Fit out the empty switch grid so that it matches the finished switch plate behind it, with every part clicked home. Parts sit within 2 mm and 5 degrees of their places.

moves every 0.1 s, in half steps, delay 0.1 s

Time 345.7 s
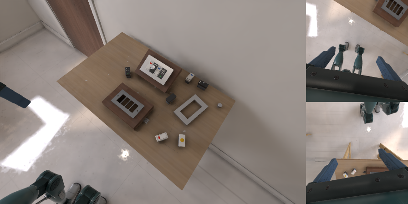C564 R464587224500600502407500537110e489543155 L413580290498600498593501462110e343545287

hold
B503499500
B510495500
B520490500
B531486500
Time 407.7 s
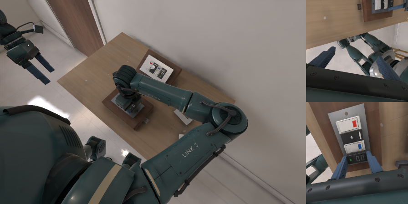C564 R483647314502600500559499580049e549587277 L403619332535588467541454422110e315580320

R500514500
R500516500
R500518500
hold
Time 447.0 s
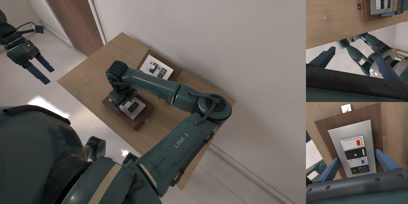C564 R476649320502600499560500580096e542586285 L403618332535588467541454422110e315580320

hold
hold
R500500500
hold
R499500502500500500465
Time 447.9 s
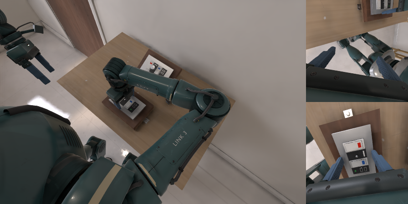C564 R473647322502600498560500580066e540586287 L403619332535588467541454422110e315580320

R483500513502500501500
R484500514
R482500515
R483500513
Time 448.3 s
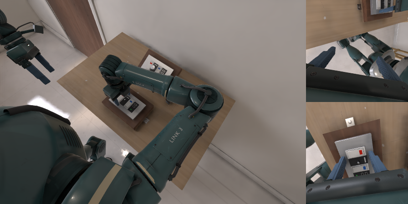C564 R469647325501600499560500580061e536586290 L403619332535588467541454422110e315580320

R490502508
hold
R500504500
R500504500
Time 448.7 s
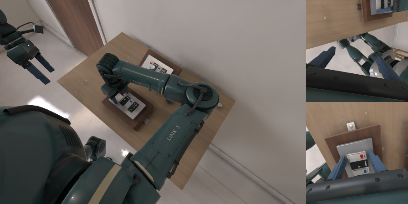C564 R468647326501600499560500580061e535587292 L403619332535588467541454422110e315580320

hold
hold
R500500500501500498460
R500500500501500498460
R500500500500500500460
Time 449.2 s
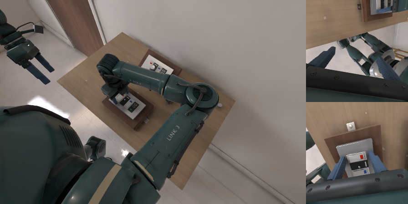C564 R468648326502600500560499580054e535587292 L403619332535588467541454422110e315580320

R500500500500500500460
R500500500500500500490
R500502500500500500490
R500506500500500500490
R500508500
R500510500
R500514500
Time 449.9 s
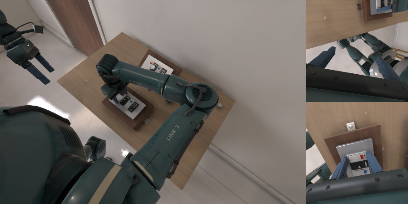C564 R468648326502600500560499580049e535587292 L403618332535588467541454422110e315580320

R500516500
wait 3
R500514500
R500512500
R500508500
R500506500
R500502500
R500500500
R500496500
R500494500
hold
hold
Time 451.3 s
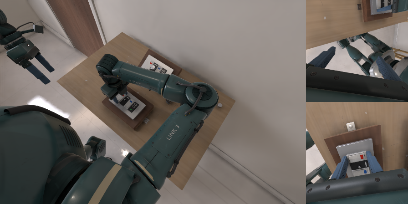C564 R468648326502600499560499580049e535587292 L403618333535588467541454422110e315580320

hold
hold
hold
hold
R500492500
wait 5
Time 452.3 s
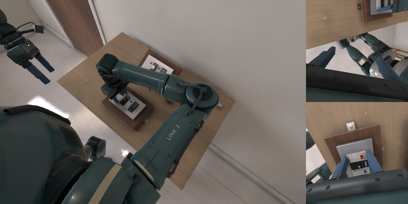C564 R468648326502600499560499580049e535587292 L403619332535587467541454422110e315580320

hold
hold
R500492500
R500490500
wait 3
R500492500
hold
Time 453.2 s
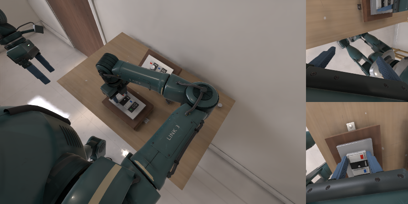C564 R468647326502600499560499580049e535586292 L403619332535588467541454422110e315580320

R500492500
hold
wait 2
R500492500
R500490500
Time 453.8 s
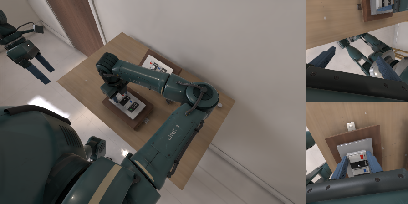C564 R468647326502600499560499580049e535586292 L403619332535588467541454422110e315580320

R500486500
hold
hold
hold
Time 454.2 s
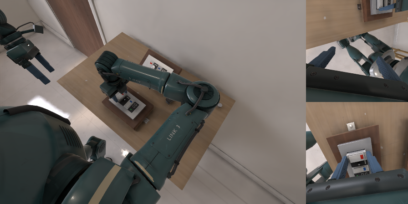C564 R468645326502600500560499580049e535585292 L403619332535588467541454422110e315580320

R500498500
R498496499
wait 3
R500500500
R500502500
R500504500
R500506500
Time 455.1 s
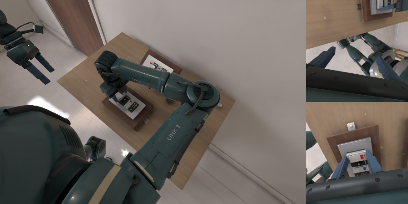C564 R468645326502600500560499580049e535585292 L403619332535588467541454422110e315580320

R500508500
R500508500
hold
hold
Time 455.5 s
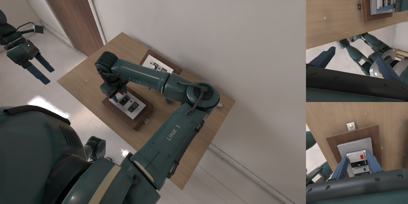C564 R468646326502600500560499580049e535586292 L403619332535588467541454422110e315580320

R500504500
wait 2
R500506500
hold
R500508500
R500508500
R500508500
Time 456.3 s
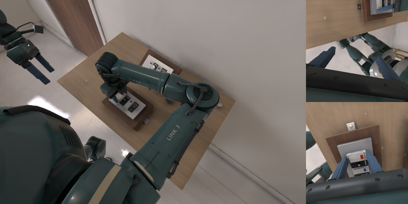C564 R468646326502600500560499580049e535586292 L403619332535588467541454422110e315580320

hold
hold
R500510500
hold
R500512500
R500514500
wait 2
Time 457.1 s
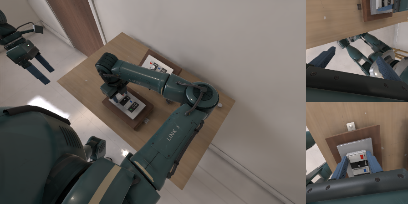C564 R468647326502600500560499580049e535586292 L403619332535588467541454422110e315580320

hold
hold
R500510500
R500514500
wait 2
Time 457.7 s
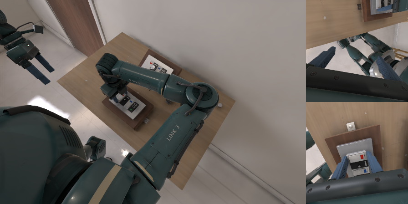C564 R468648326502600500560499580049e535587292 L403619332535588467541454422110e315580320

hold
R500512500
R500514500
R500516500
R500516500
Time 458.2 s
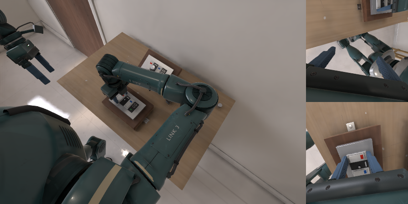C564 R468648326502600500560499580049e535587292 L403618332535588467541454422110e315580320

R500518500
R500520500
R500522500
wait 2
R500518500
R500516500
R500514500
R500512500
R500508500
R500506500
R500504500
R500502500
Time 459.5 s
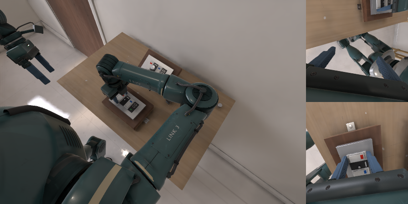C564 R468648326502600500560499580049e535587292 L403618332535588467541454422110e315580320

hold
hold
R500498500
hold
R500496500
hold
hold
R500500500
R500508500499500502514
R500508500499500502512
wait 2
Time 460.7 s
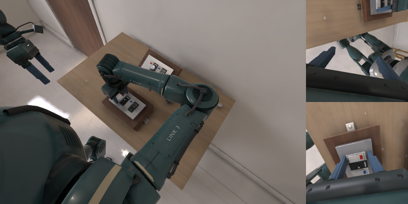C564 R469648326502600500560499580060e535587291 L403618332535588467541454422110e315580320

R497506493
R496494495
R496482495
R498472499
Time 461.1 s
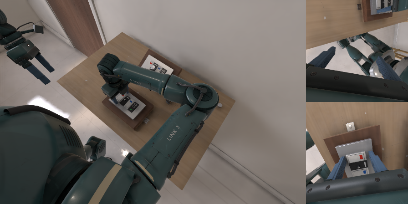C564 R468647326501600499560500580061e535586292 L403619332535588467541454422110e315580320

R503472499
R502482501
hold
hold
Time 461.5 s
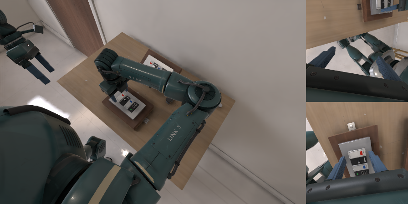C564 R468642326501600499560500580061e535584292 L403618332535588467541454422110e315580320

hold
R539484498501500498500
R577470497501500498475
R594474496
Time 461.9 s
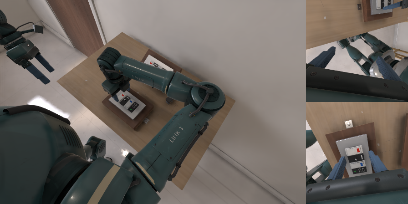C564 R473640326502600500560499580061e537584290 L403619333535587467541454422110e315580320

R591490497
R590500499
R593500498
R595500497
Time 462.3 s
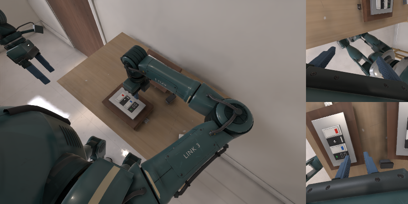C564 R496638325502600500560499580036e551582274 L403619332535587467541454422110e315580320

R595500497e533492443
R594500499e528490447
R593500501
R592500500
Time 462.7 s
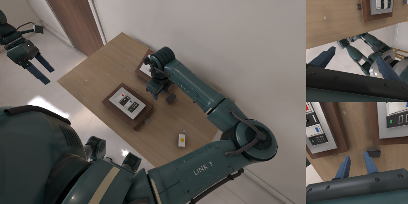C564 R513638325502600500560499580036e556580264 L403619332535587467541454422110e315580320

R593500498
R596506496
R600510498
R602512499
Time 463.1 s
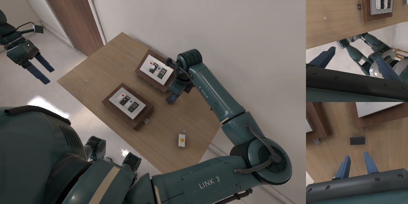C564 R534639324502600500560499580036e560581255 L403619332535587467541454422110e315580320

R600512498
R600512498
R600512498e503496488
R600512498
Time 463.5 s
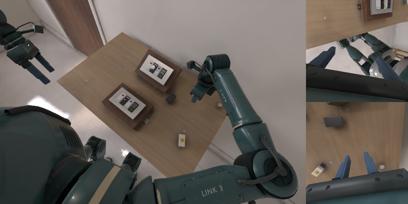C564 R558642323501600499560500580036e561582249 L403618332535588467541454422110e315580320

R600512498
R601514496
R595512497
R570518500
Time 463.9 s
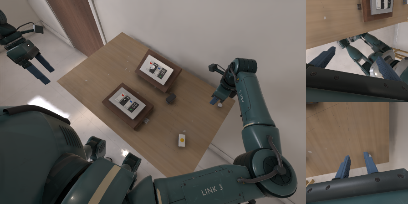C564 R579644322502600500560499580036e561583250 L403619332535588467541454422110e315580320

R541524502
R528528501
R525528501
R516518500
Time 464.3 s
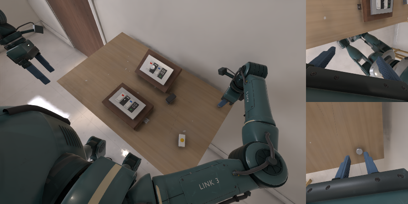C564 R587650322502600500560499580036e560585254 L403619332535588467541454422110e315580320

hold
hold
R499512502
R498524503
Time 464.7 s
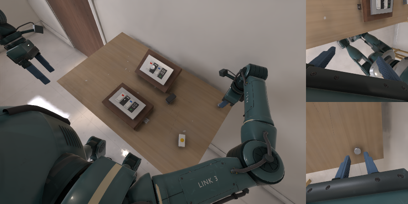C564 R588651323502600500560499580036e560585254 L403619332535588467541454422110e315580320

R498530503499500502500
R499528502
R500524500
R500518500
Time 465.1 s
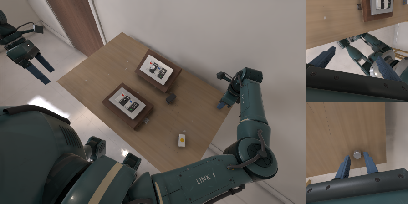C564 R588657323501600499560500580036e559588256 L403619332535588467541454422110e315580320

R500514500
R500512500
R500508500
hold
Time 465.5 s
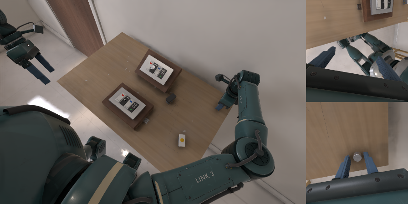C564 R587660323501600499560500580036e559589256 L403619332535588467541454422110e315580320

hold
R500500500500500500464
hold
hold
hold
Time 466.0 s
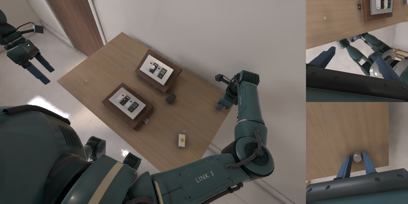C564 R587660323501600499560500580022e559589256 L403619332535588467541454422110e315580320

hold
hold
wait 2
R497480501
R490462501
